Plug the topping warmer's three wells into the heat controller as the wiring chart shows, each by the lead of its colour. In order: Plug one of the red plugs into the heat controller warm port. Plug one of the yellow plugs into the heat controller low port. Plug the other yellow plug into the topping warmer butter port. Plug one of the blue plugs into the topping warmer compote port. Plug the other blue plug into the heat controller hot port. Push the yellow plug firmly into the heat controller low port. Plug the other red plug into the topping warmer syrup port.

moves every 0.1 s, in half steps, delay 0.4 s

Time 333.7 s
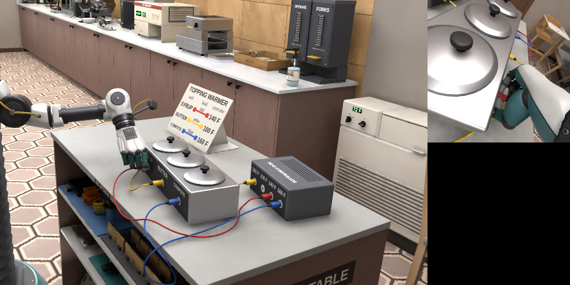C519 R452641593515599506538500407003t517534606i518558607m506545563r490543556l478542551e355602610

hold
hold
hold
R500494502
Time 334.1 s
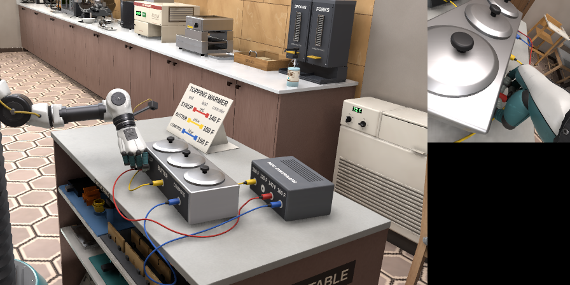C519 R452641593515599506538500408003t517534606i518558607m506545563r490543556l478542551e355601610

R498494502
R498496502
R498496502
hold
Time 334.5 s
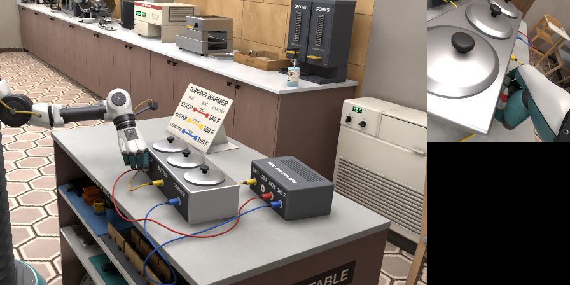C519 R453641593515599506538500408003t517534606i518558607m506545563r490543556l478542551e355601610

hold
Rt501502499i501497499
Rt499500500i500499500
Rt500498500i500502500
Rt500495501i499504499
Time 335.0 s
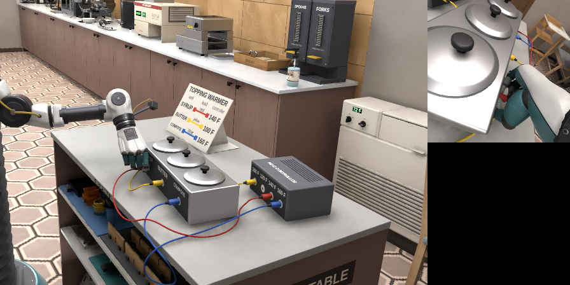C519 R452641593515599506538500408003t517534606i518558607m506545563r490543556l478542551e355602610

Rt500495500i499504499
hold
Rt500500499i499503500m500499505r500500503l500500502
Rt501501500i500502501m500498507r500498506l501498505
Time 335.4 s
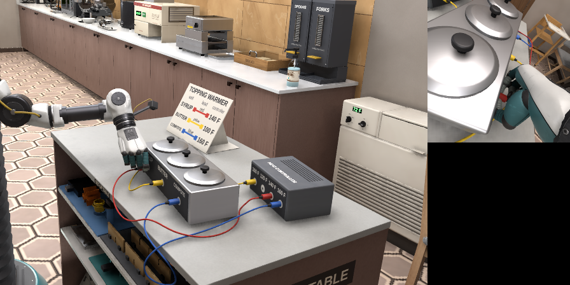C519 R453641593515599506538500408005t517532606i518559608m506545563r490543556l478542551e355601610

R496496500m500498508r500499504l500499503
R494498499m500500506r500498505l501498505
R492498497498500502500r500499504
R488496497497498506500m500501502r500498503l500499504
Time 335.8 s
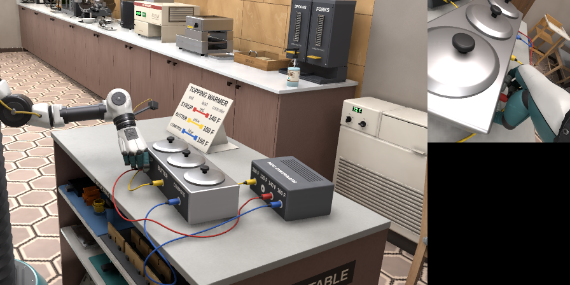C519 R453641593515599506538500408011t517528606i518564607m506544566r490543557l478542552e355601610

R485494495497498508500r500500502l500500502
R483496496497498508500m500500501r500500502
R481498494495496509500
R479498492495496511500
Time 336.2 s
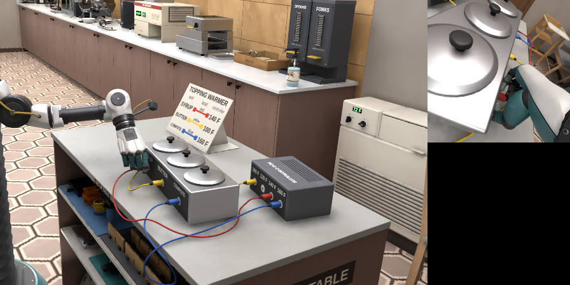C519 R452642593514599506538500408010t518529607i518565608m506544573r490541564l479539558e355602610

R481498492497498508500
R490496497
hold
hold
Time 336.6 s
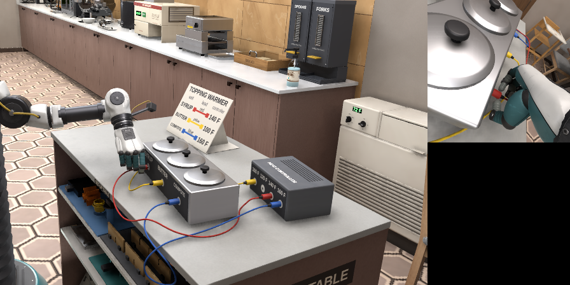C519 R448642592507600503540500409010t518529607i518565608m506544574r490540566l479539559e354602609

hold
Rt500505500i500495500
hold
R496496500i500495500
Rt500502500i501495500
